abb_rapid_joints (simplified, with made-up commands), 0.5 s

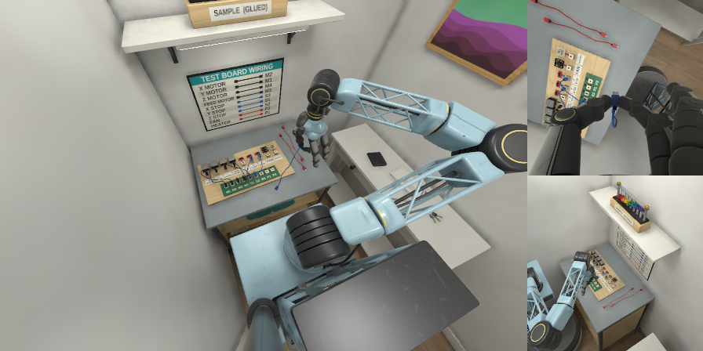R joints 95 74 112 137 113 -91 26, 425 -182 326, 7 -2 -100, -94 -34 -6, 6, tips 0 -17 174, 30 95 177, 0 13 178, -30 95 176. Torso joints 620. Base. Camera 4 178 908, 50 -20 -84, -37 -93 0
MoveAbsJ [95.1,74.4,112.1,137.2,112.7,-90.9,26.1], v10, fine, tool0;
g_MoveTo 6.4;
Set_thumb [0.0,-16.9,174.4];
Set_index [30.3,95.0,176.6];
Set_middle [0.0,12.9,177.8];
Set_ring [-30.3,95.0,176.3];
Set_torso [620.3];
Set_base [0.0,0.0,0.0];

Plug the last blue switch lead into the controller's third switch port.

MoveAbsJ [90.2,71.4,112.2,142.4,114.1,-87.0,37.4], v150, fine, tool0;
g_MoveTo 0.0;
Set_thumb [0.0,-2.4,168.6];
Set_index [30.3,94.9,176.7];
Set_middle [0.0,-11.0,165.8];
Set_ring [-30.3,94.6,176.1];
Set_base [0.1,-0.1,0.0];
